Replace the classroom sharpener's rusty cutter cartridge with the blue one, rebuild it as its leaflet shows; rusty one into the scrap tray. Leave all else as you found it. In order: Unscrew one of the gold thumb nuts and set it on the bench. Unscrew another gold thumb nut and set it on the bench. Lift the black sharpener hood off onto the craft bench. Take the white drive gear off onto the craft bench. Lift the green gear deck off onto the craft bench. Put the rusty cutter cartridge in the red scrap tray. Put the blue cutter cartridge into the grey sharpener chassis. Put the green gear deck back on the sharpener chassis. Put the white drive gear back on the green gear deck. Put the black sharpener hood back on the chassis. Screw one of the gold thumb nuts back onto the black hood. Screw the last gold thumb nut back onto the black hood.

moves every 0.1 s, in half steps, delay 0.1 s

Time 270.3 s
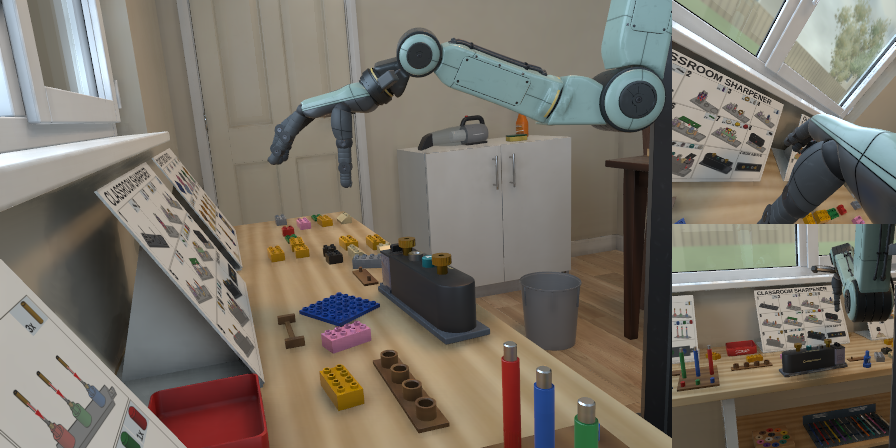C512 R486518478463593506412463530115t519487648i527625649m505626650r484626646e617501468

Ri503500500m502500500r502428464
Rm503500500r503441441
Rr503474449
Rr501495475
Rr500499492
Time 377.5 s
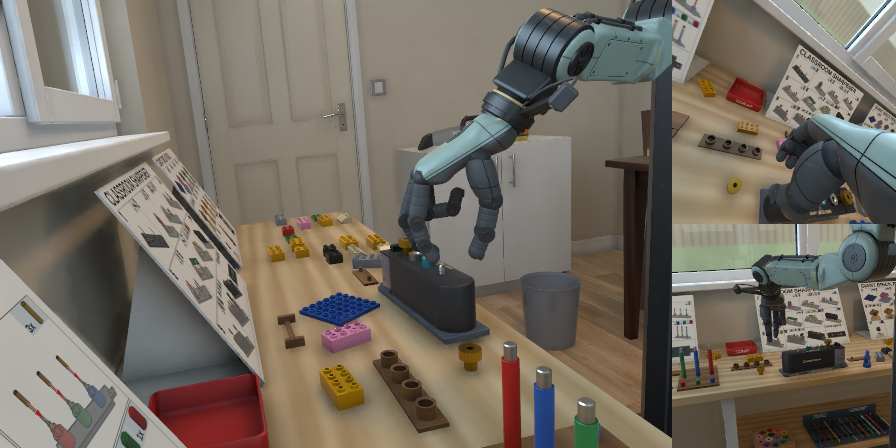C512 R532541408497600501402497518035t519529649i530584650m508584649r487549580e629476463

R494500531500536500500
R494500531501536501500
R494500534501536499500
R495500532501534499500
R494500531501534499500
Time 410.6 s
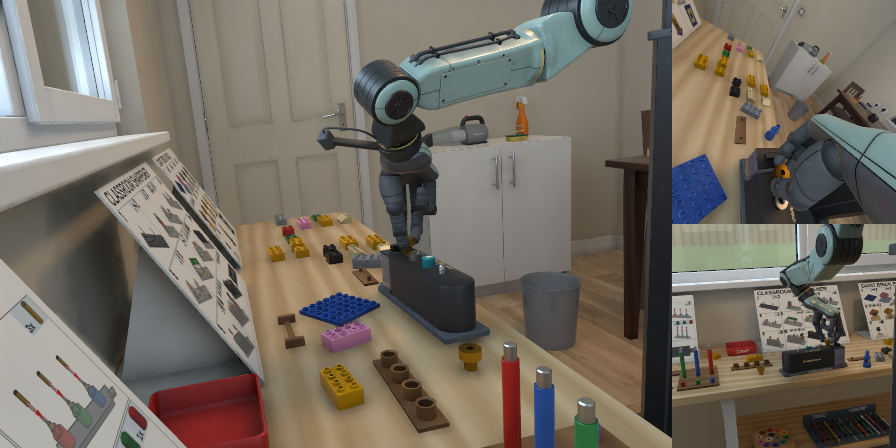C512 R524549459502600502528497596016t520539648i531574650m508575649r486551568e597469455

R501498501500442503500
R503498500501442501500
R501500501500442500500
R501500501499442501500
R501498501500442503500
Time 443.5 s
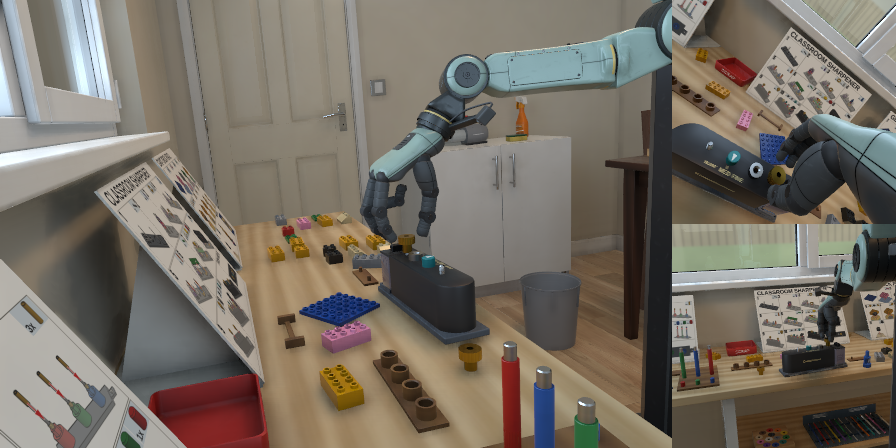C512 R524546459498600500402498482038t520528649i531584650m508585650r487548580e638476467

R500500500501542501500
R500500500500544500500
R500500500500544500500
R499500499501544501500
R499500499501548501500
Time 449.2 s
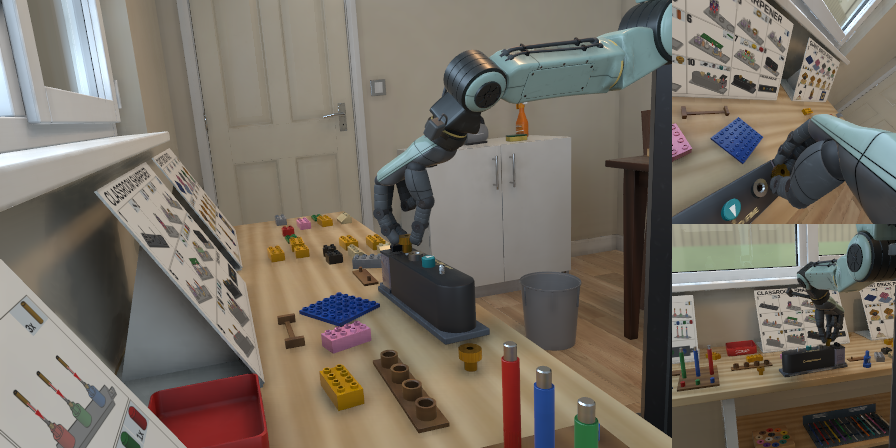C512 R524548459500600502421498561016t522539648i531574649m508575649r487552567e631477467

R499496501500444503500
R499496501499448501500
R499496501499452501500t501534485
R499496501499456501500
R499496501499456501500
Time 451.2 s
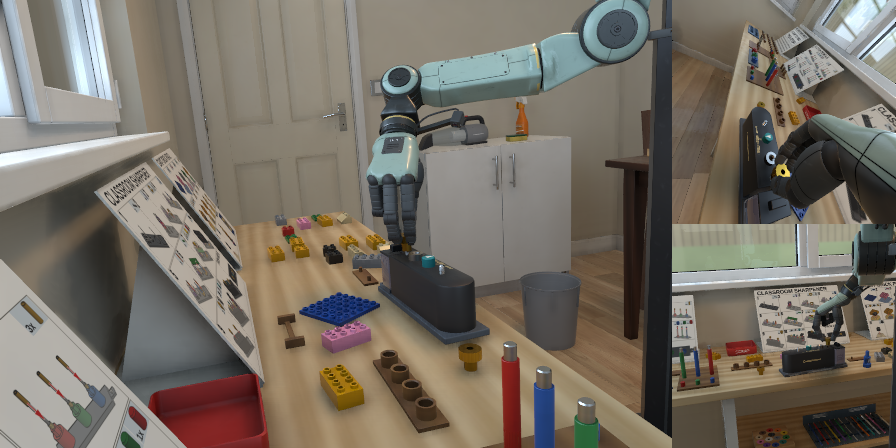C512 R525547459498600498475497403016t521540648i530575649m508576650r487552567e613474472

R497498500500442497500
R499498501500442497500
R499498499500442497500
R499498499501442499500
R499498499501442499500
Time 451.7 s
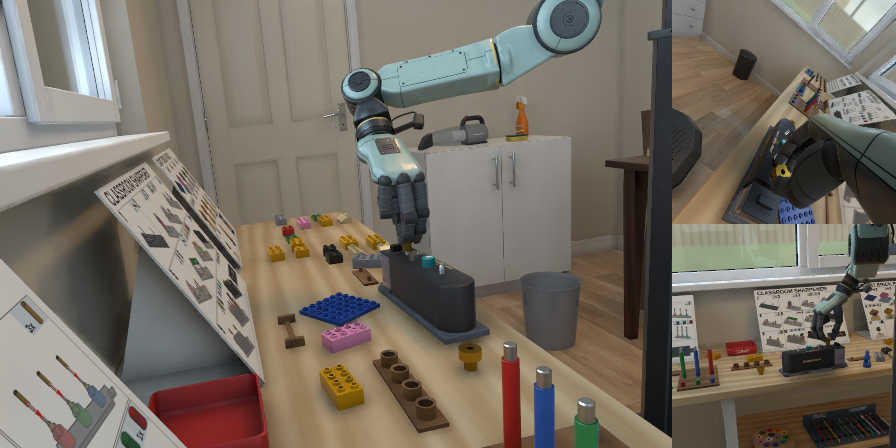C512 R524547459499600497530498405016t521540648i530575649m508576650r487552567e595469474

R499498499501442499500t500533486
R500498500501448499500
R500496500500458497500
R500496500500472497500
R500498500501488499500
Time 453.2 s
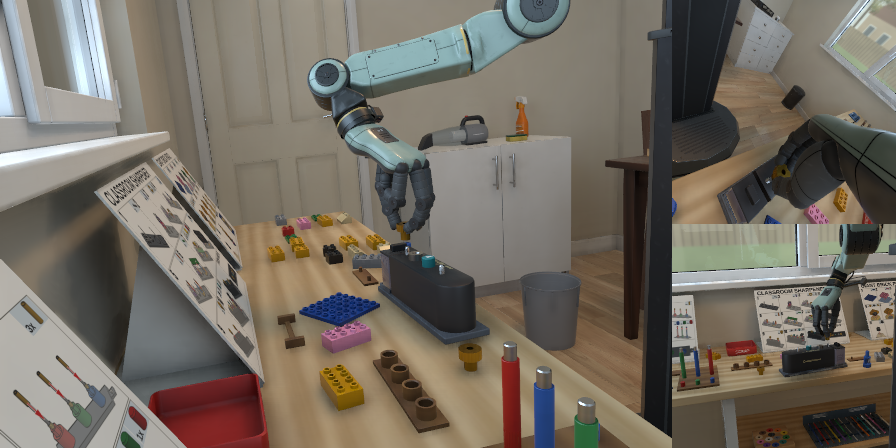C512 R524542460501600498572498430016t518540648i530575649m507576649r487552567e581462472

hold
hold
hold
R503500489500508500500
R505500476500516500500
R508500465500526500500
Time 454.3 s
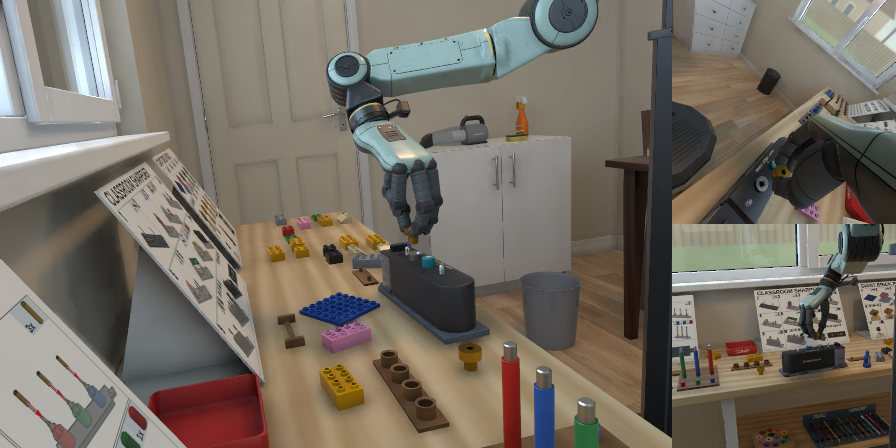C512 R526541447501600498546498411016t518540648i530574649m507576649r487552567e592468469

R511500451499536501500
R509500452499536501500
R509500452499536501500
R509500452499536501500
R508500451499536501500
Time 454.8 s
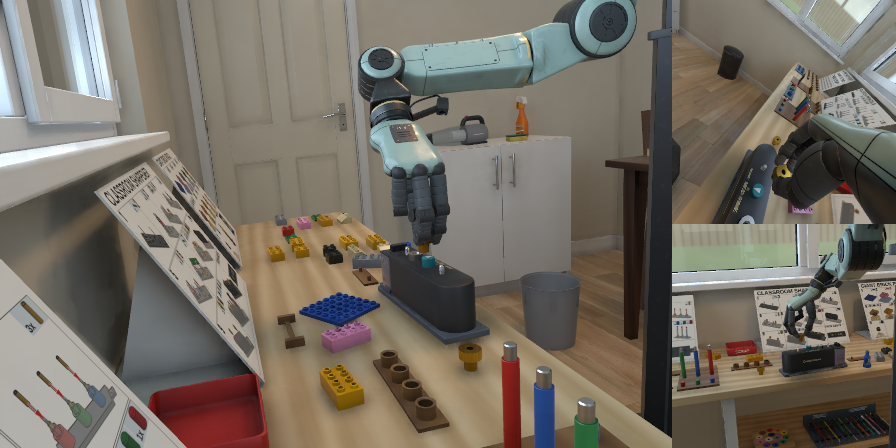C512 R528541433500600498513498401016t518540648i530574649m507576649r487552567e605472466

R508502451499536501500
R509502452500536500500
R509500452499536501500
R508500451499536501500
R509502452499536501500
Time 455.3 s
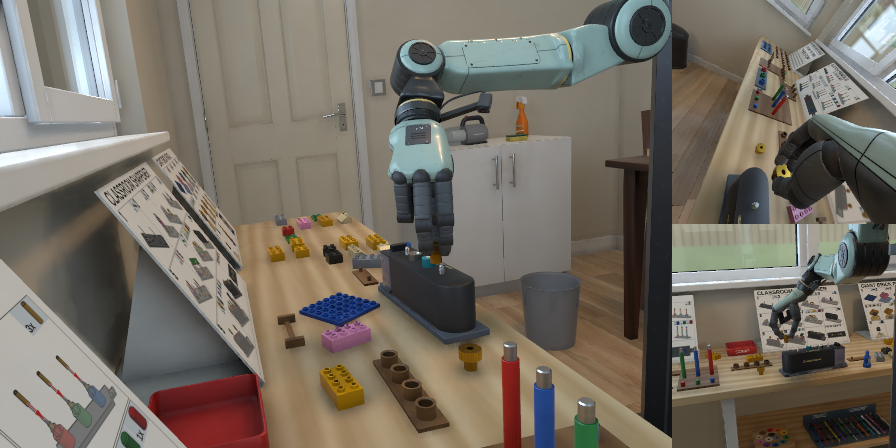C512 R530541419499600498478498402016t518540648i530574649m507576649r487552567e617475465

R509502452500536500500t504532487
R508502451500536500500
R509502452499534501500
R509502452500534503500
R508516451500536503500
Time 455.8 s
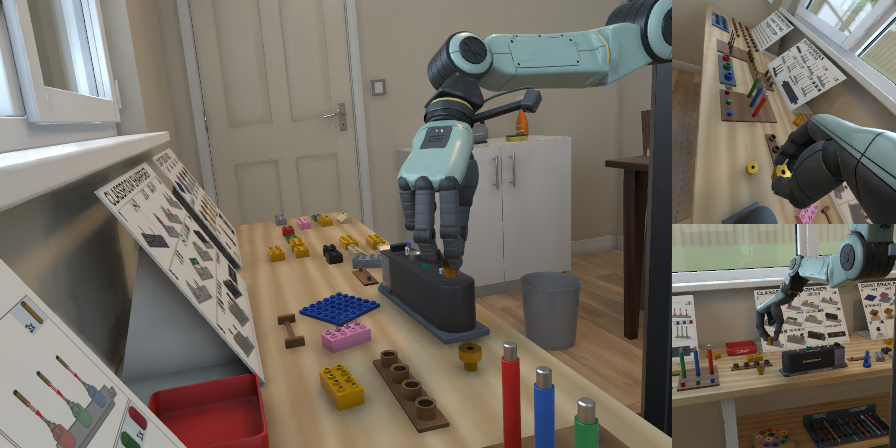C512 R532542406499600499447498415016t519540648i530575649m507576649r487552567e625476464

R508530451499534501500
R508538451499534501500
R508538451499534501500
R508536451499534501500
R508536453500534500500
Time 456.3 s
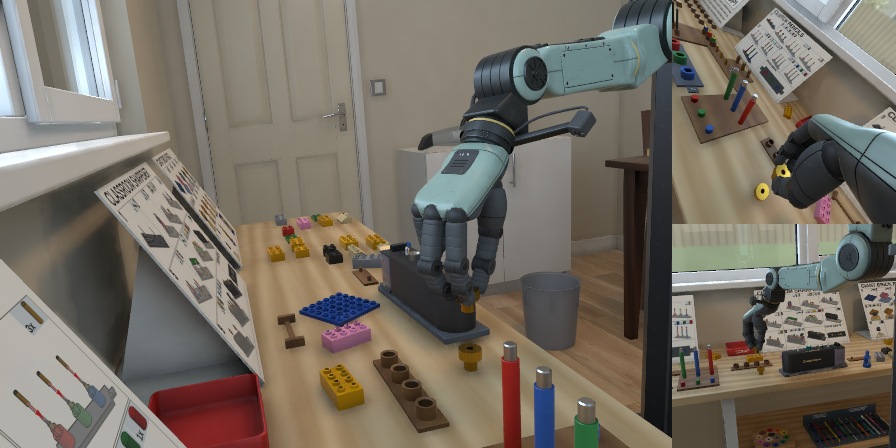C512 R534550392498600499422498438016t519540648i530574649m507576649r487552567e625476462

R508536453500532500500
R508534456499530501500
R503530472499520501500
R503526492
R501522501
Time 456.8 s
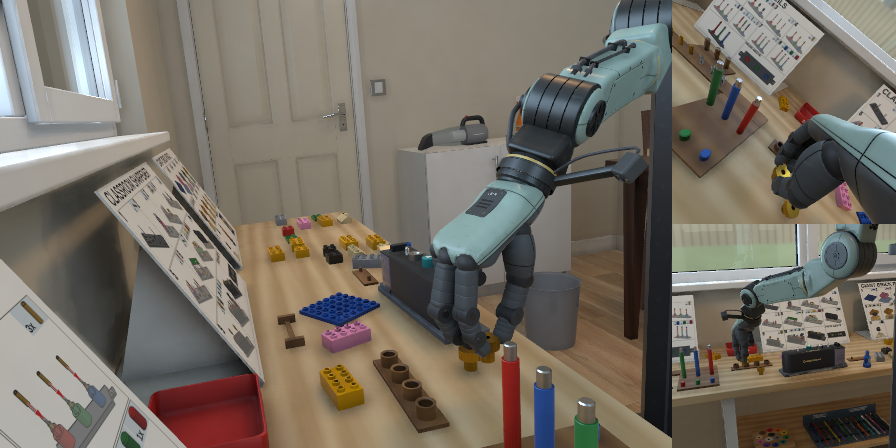C512 R536560381498600500408498461016t519540648i530574649m507576649r487552567e621475454

R501524501i498482493
R500524500
R500522500
R500518500
R499514501
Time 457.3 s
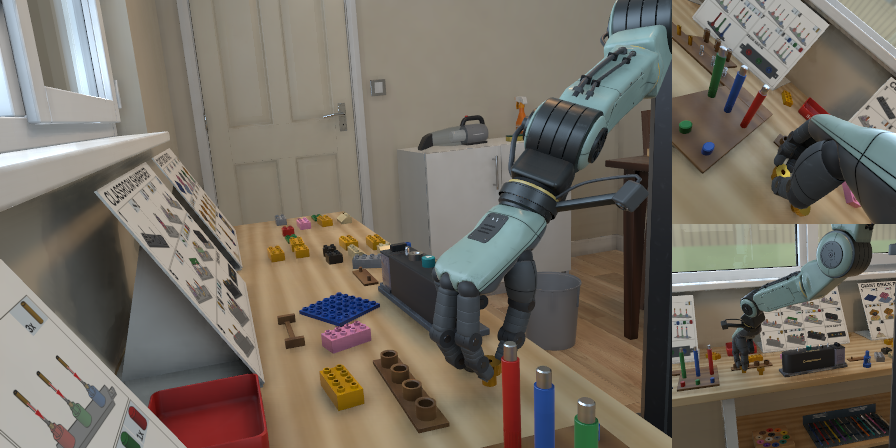C512 R536566381498600499408498461016t519540648i531574649m507576649r487552567e619474453

hold
hold
hold
hold
R501502499
R501504499
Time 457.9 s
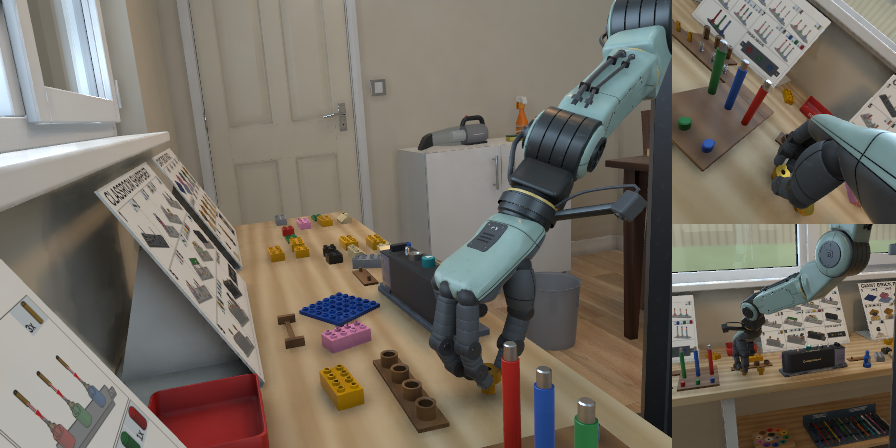C512 R536568381498600499408498461016t519540648i531574649m507576649r487552567e618474452

R500504500
R500504500
R500504500
R501506501
hold
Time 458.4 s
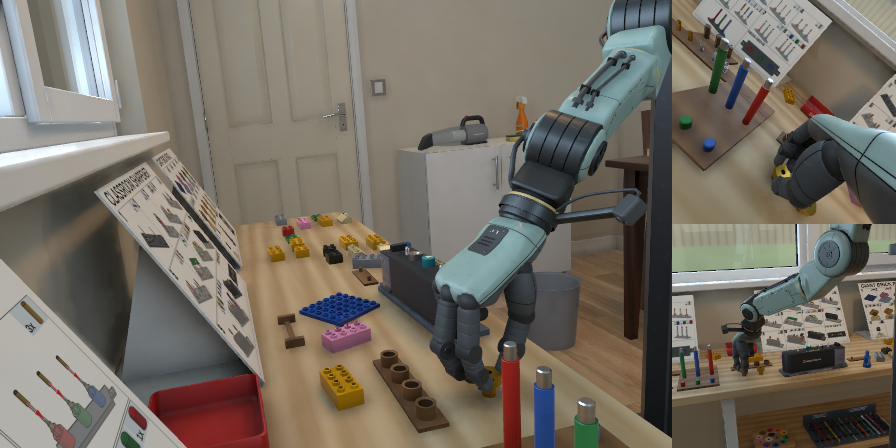C512 R536569381498600499408497461016t519540648i531574649m507576649r487552567e618474452

hold
Rt501517495i498491497m501491497
R501502501t500501500i500499500m500499500
Rt500499500i500501500m500501500
hold
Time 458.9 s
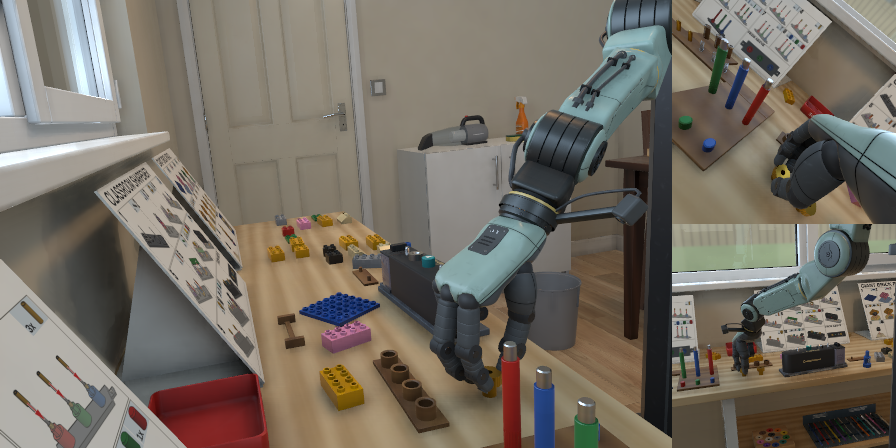C512 R536569381497600499408497462019t519538649i532574649m507576649r487552567e618474452

Ri500501500m500501500
Rt500500499i500501500m500501500
Rt500496500i500505500m500504500r500500501
Rt500489500i499510500m500510500r500498505
Rt500489500i499512500m501512500r500496508
Ri499506500m501506500r500497508
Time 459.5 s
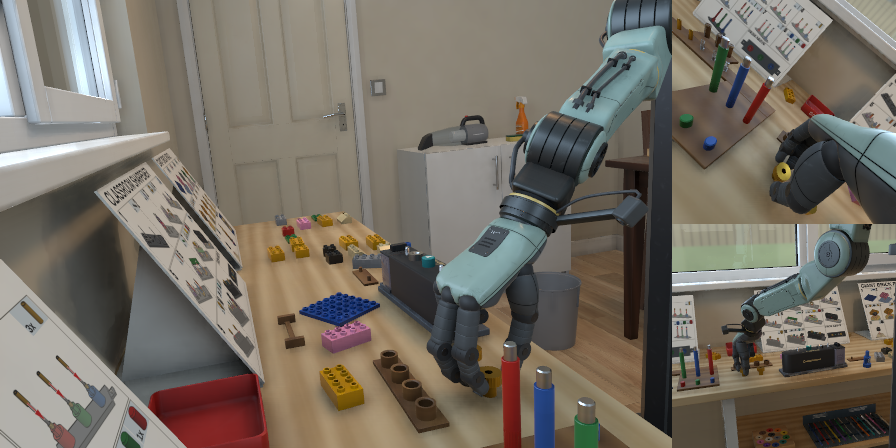C512 R536569381498600499408498461035t519530648i531584649m507585649r487551570e618474452

R499498499m501500501r500499506
R499492499t501499501m500497501r500500504
R500486500i500499501r500500503
R500480503m500499500
R499472501
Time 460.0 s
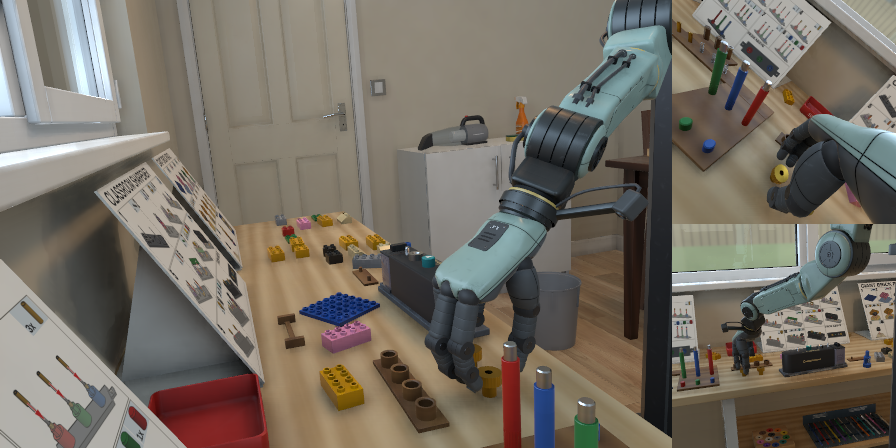C512 R536567381498600499408498462043t520525649i530587650m508587650r487548579e618474452

R500458503
R500448506
R500444508
R500444508
R500454508
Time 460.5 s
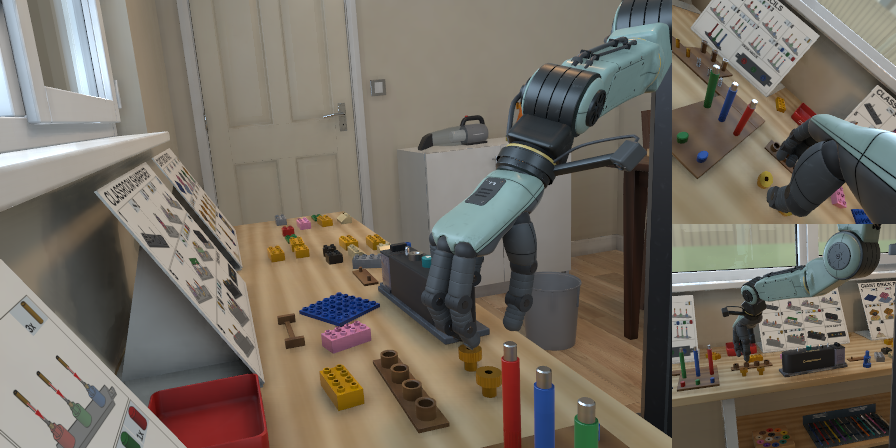C512 R536554382497600499408497462042t520525649i530587650m508587650r487548580e622475456

R499468504
R499484501
R499496501
hold
hold
hold
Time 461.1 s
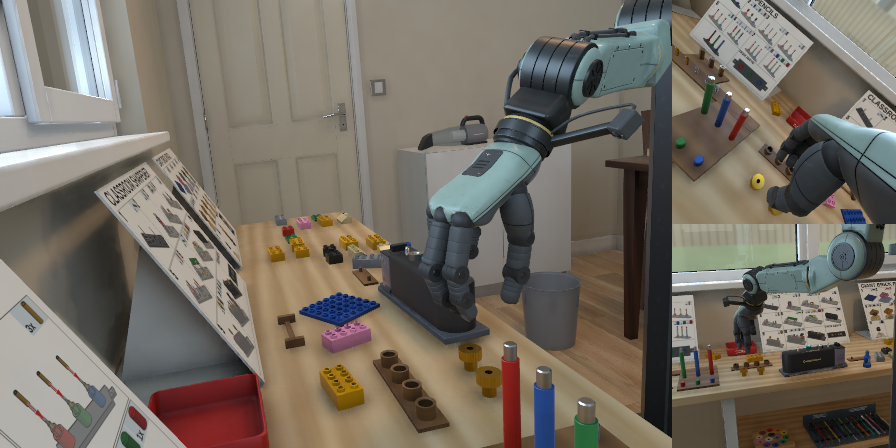C512 R536548383498600499408498461042t520525649i530587650m508587650r487548580e624476458

hold
R500498500
Re500512500
Re501522501
Re501528501
Re501532501
Re501536501
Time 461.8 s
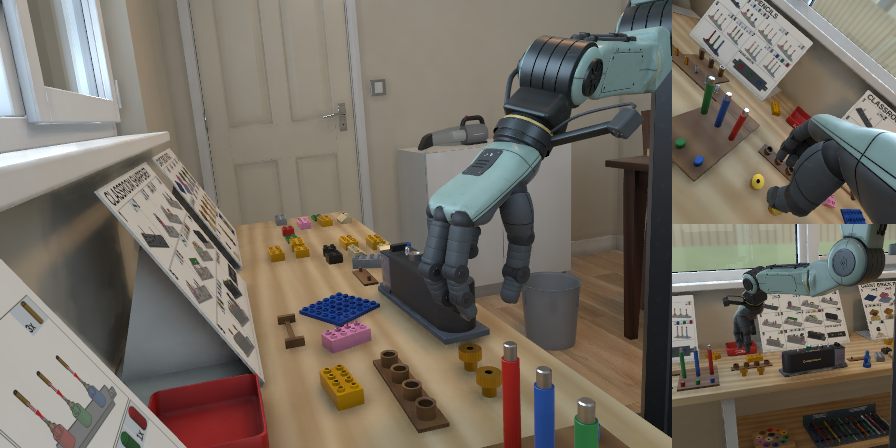C512 R536548383497600499408497462042t520525649i530587650m508587650r487548580e624479458

Re500538500
Re500540500
Re499542499
Re499542499
Re497540497
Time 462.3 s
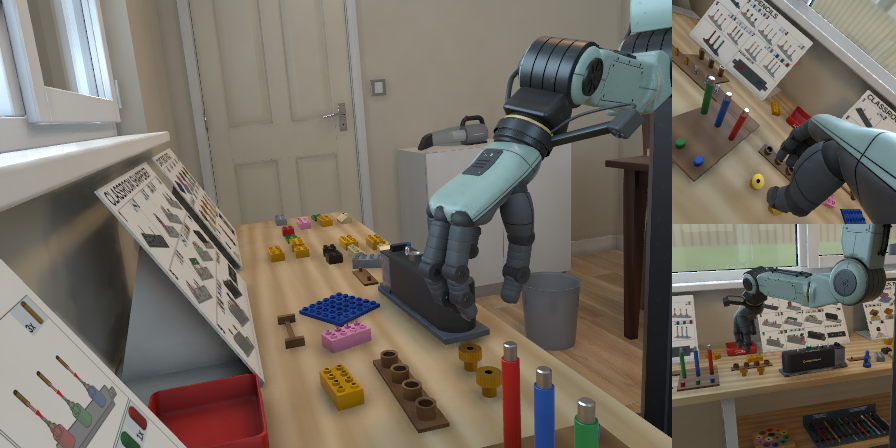C512 R536548384497600499408497462042t520525649i530587650m508587650r487548580e625490459

Re496540496
Re496538496
Re496534496
Re496530496
Re496526496
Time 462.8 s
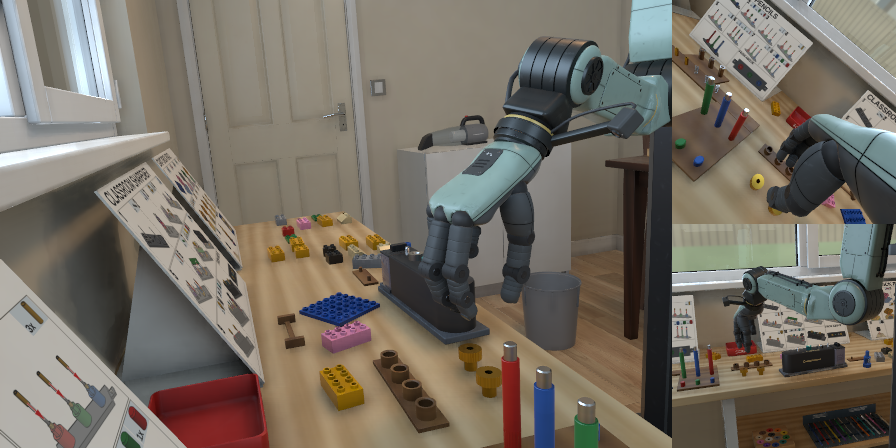C512 R536548383497600499408497462042t520525649i530587650m508587650r487548580e624501458

R499502499e496520496
Re496514496
hold
hold
hold
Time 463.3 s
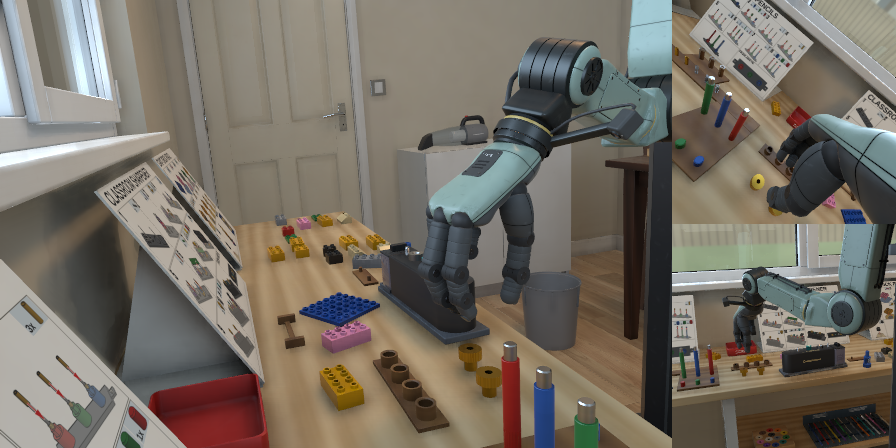C512 R536548383498600499408498461042t520525649i530587650m508587650r487548580e623506458

hold
R503498517t500499500i500501500m500501500
R505494534500502500500t500495500i500505500m500505500
R506488552500504500500t500492500i500508500m500508500
R507484565500506500500t500490500i500510500m500510500
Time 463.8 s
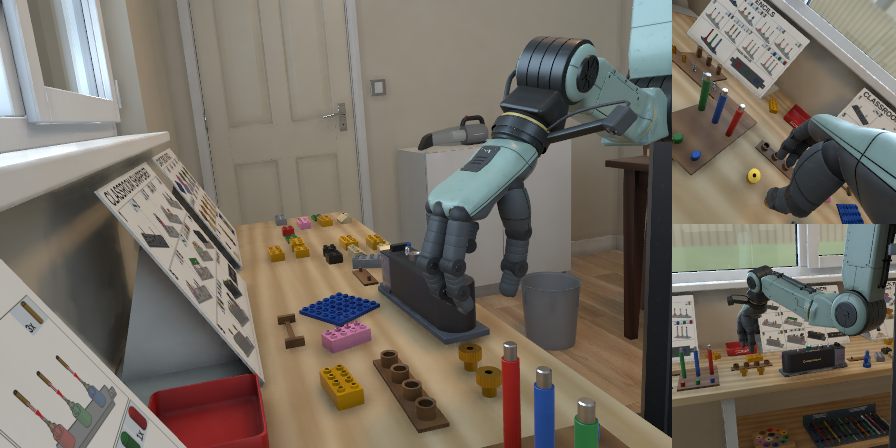C512 R536547388498600499407497462049t520522649i530590650m508590650r487548580e625506460

R506484572500506500500t500489500i500510500m500511500
R506486572503506500500t500491500i500509500m500509500
R506486572503506500500
R504486571
R493492571500502500500
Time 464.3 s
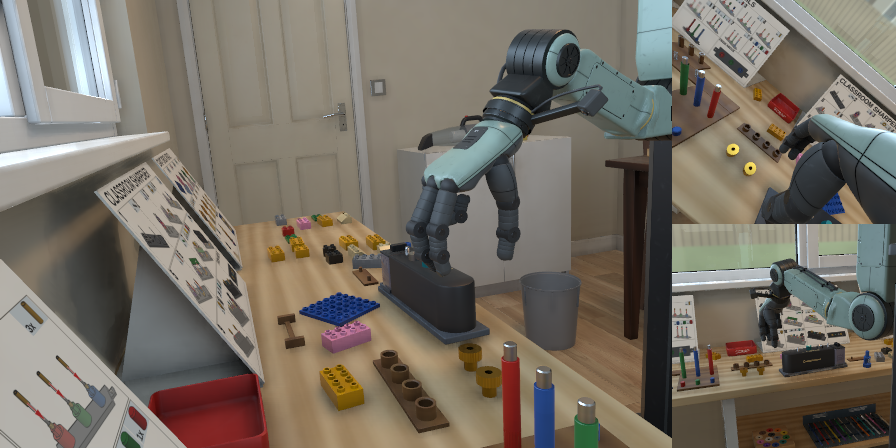C512 R538543408497600500406497467075t520509649i531603650m508604650r487548580e634507468

R482500570
R477504572
R477506572
R479506570
R479506567
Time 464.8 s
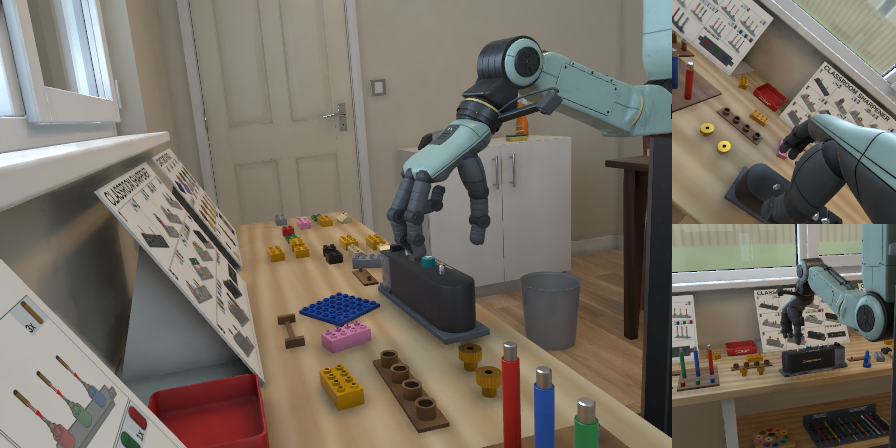C512 R534543428497600499405497468076t520509649i531604650m508604650r487548580e640506470

R482512553
R487524538
R494534523
R497536508
R500534503
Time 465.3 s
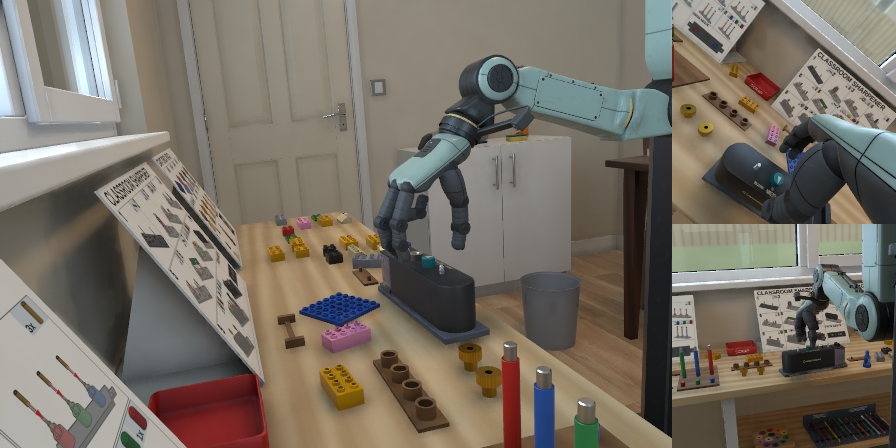C512 R530549439498600499405497468076t520509649i531604650m508604650r487548580e641506469

R500530500
R500530500
R500528500
R500522500
R501516499
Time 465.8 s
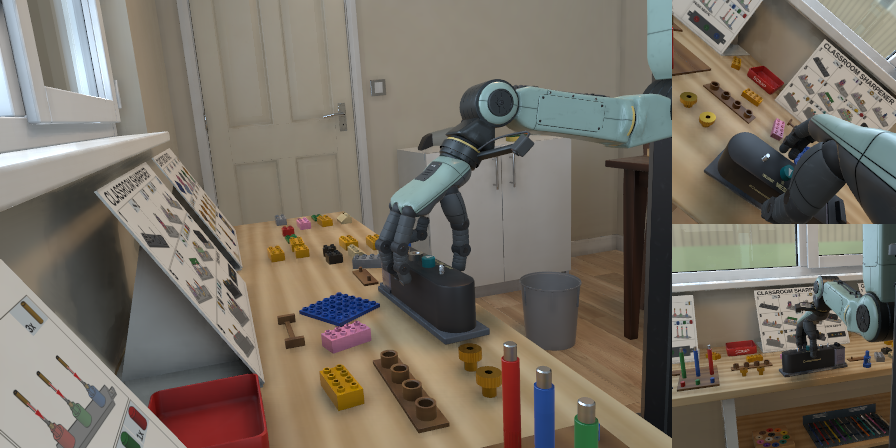C512 R530557439497600500405497468076t520509649i531604650m508604650r487548580e642506469

R501508499
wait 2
Rt500501500m500498500
Rt500504500i500497500m500495500
Rm500495500
Rt500504500i500497500m500495500
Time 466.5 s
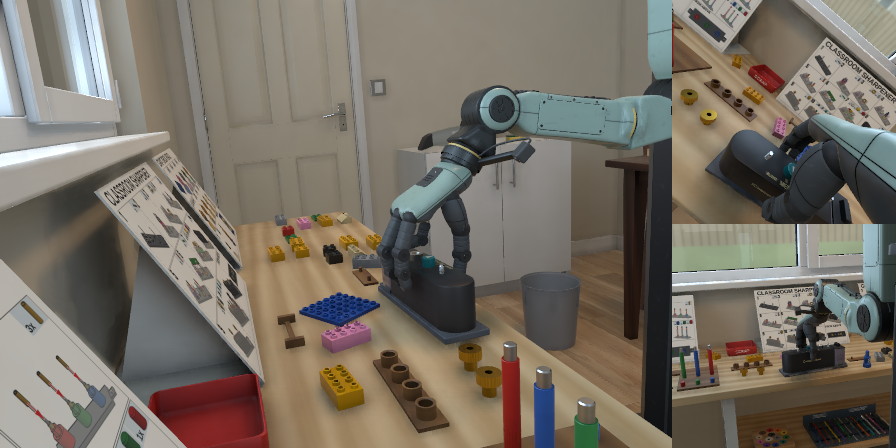C512 R530559439497600500405497468073t520510649i530603650m508602650r487548580e642506469

Rt500503500i500496500m500495500
Rt500503500m500495500
Rt500503500i500496500m500495500
Rt500504500i500495500m500494500
Ri500495500m500499500
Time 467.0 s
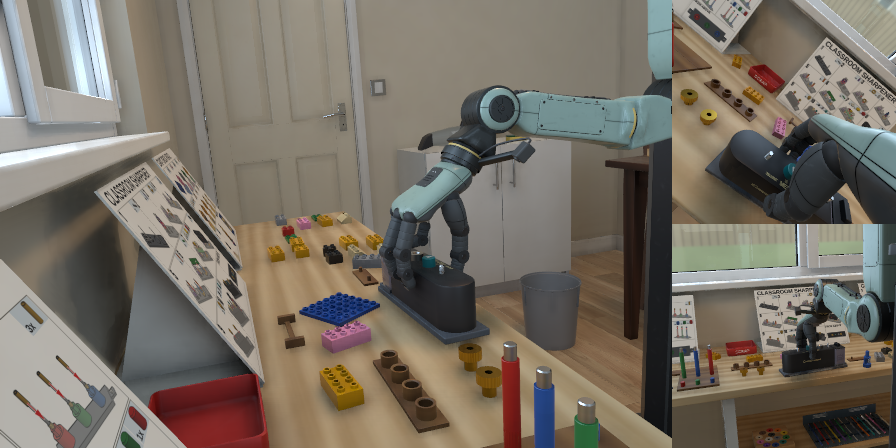C512 R530559439497600500405497468061t520515649i530597650m508594650r487548580e642506469

Rt500504500i500495500
Rt500504499i500494499
Rt500504499i500497499m500496499
Rt501514498i499492499m500490498r500500497
R500500500t501525495i499487498m500486496r500500496
Rt502528495i499486498m499486496
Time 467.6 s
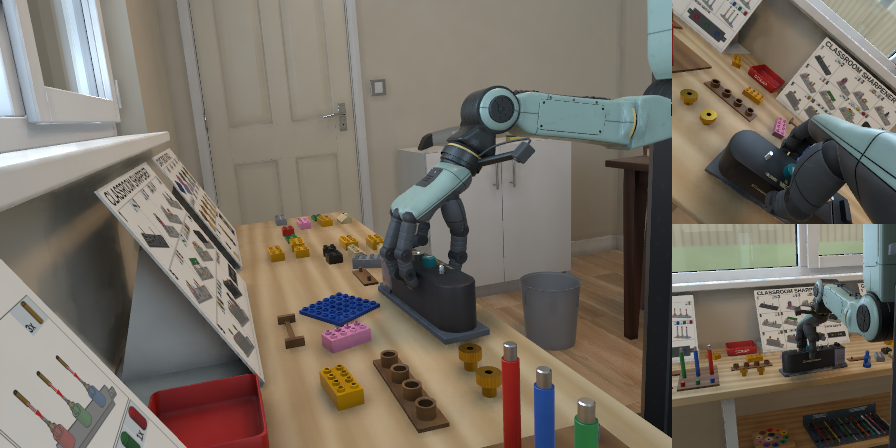C512 R530559439497600500405497468053t520519648i530592650m508592650r487548578e642506469

Rt502529494i499485497m499485496r500500497
Rt502528494r500500497
Rr500500497
Rr500501497
Rr500501497
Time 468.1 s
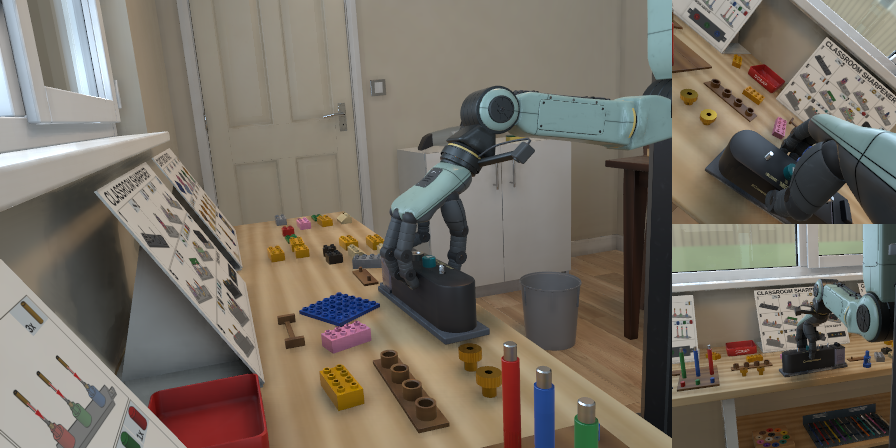C512 R530559439497600500405497468052t520520649i531591650m508591650r487549573e642506469

R500496500
R500494500r500501497
R500492500
R500490500
R500488500r500502499
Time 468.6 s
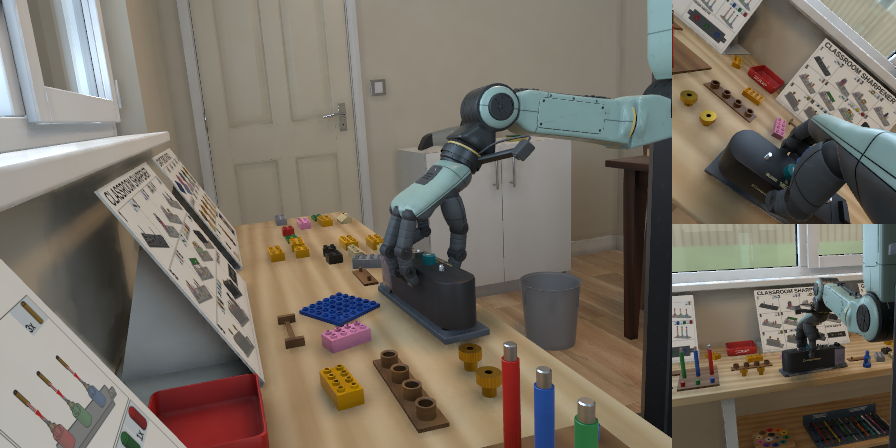C512 R530558439497600500405497468052t520520649i531591650m508591650r487550568e642506469

R500488500
R500490500
R500490500
R500490500
R500488500
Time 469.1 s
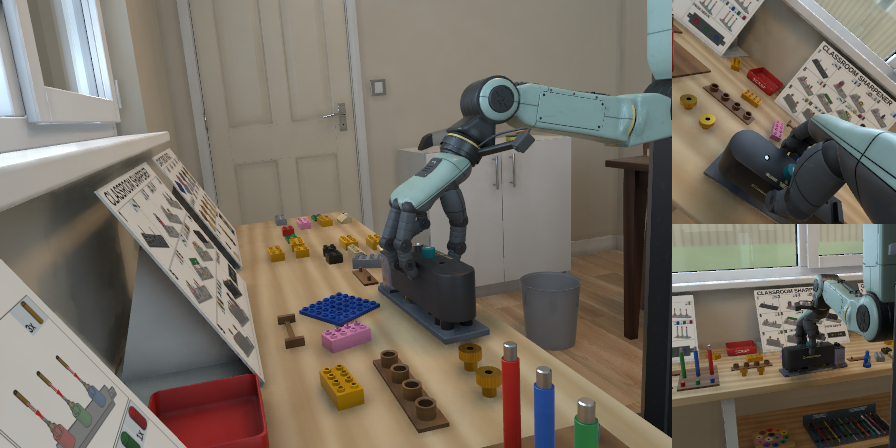C512 R530555439497600500405497468052t520520649i531591650m508591650r487552567e642506469

R500490500
R500494500
hold
R500498500
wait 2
R500494500
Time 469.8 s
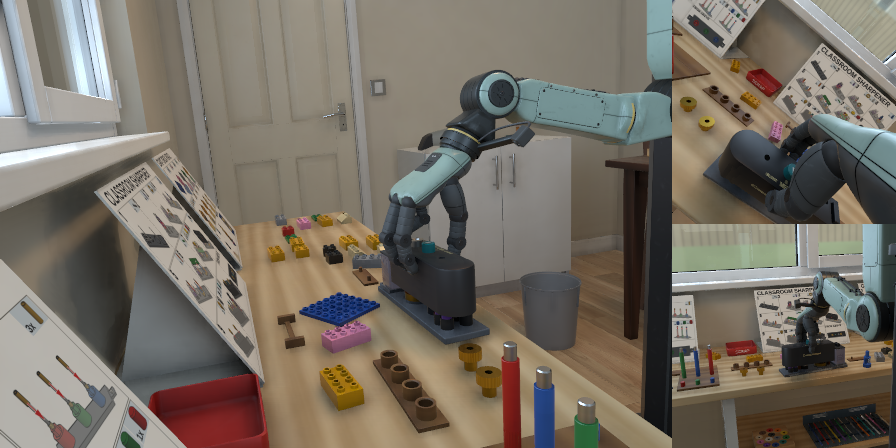C512 R530553439497600500405497468052t520520649i531591650m508591650r487552567e642506469

R500488500
R500482500
R500478500
R499476501
R500476500501500499500
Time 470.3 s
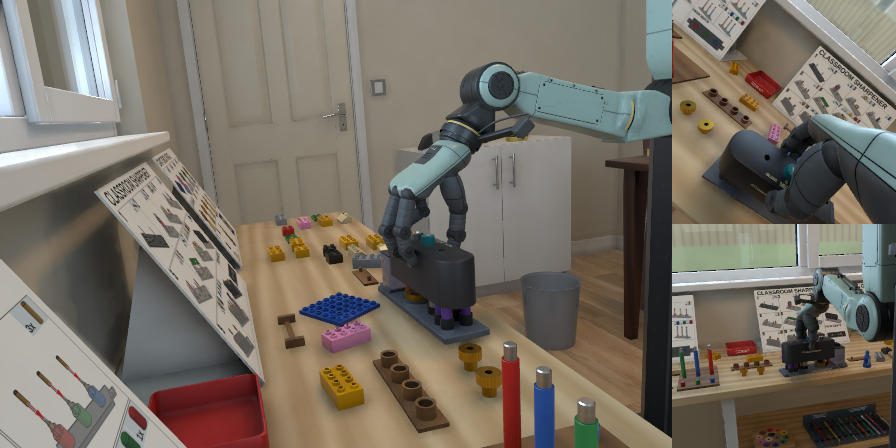C512 R530549439497600500405497468052t520520649i531591650m508591650r487552567e641506469

R500476500
R500476500
R500476500
R500476500
R500476500
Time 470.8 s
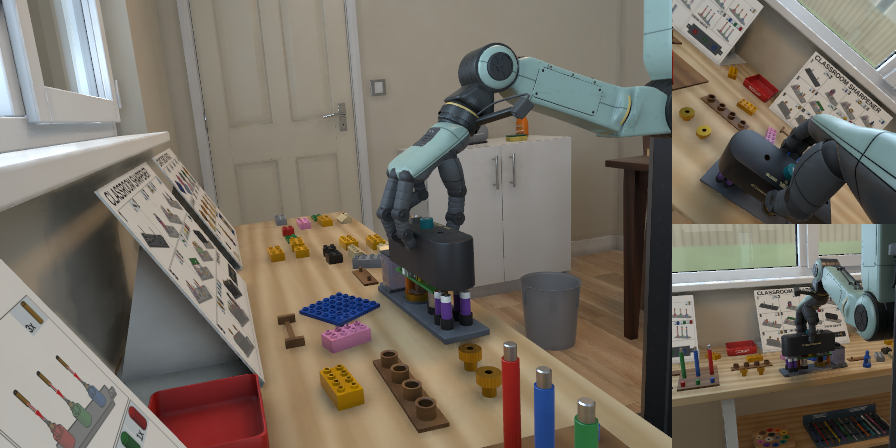C512 R530543439497600500405498468052t520520649i531591650m508591650r487552567e639507469

R501476499
R501474499
R500474500
R499474501
R500478500
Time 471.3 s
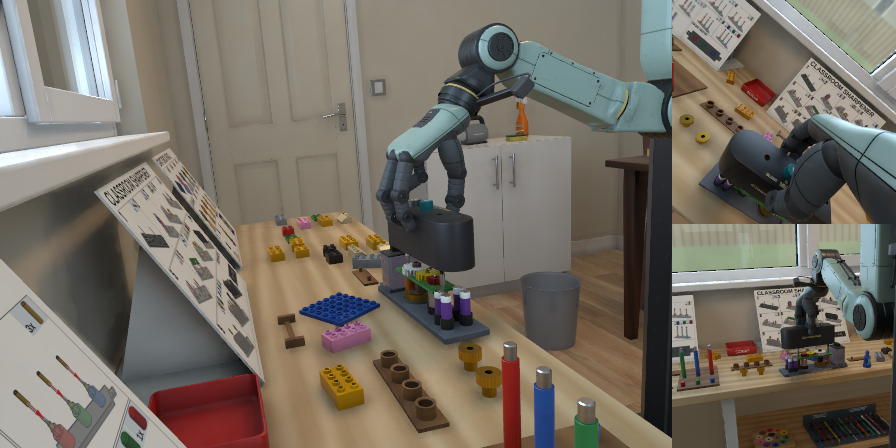C512 R530536439497600500405498468052t520520649i531591650m508591650r487552567e638507468

R500482500
R500486500
R500492500
hold
hold
